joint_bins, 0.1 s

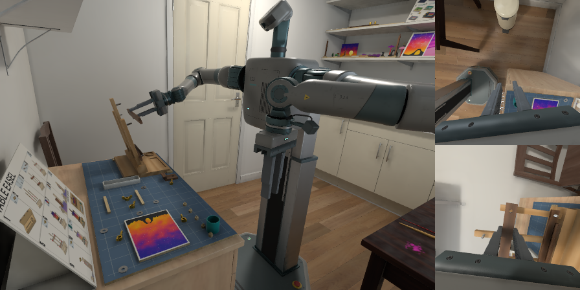R joints 95 95 -117 139 -2 -45 -1, 552 -456 1080, 94 0 -35, -35 0 -94, 29. L joints 83 78 -83 137 89 -91 -16, 394 378 1016, 0 -1 -100, 97 26 0, 30. Torso joints 762. Base. Camera 827 788 1324, -51 -80 -31, -85 52 5

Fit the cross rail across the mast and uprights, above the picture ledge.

127 127 126 127 121 127 134 0 128 128 128 128 128 128 128 59 128 128 128 128
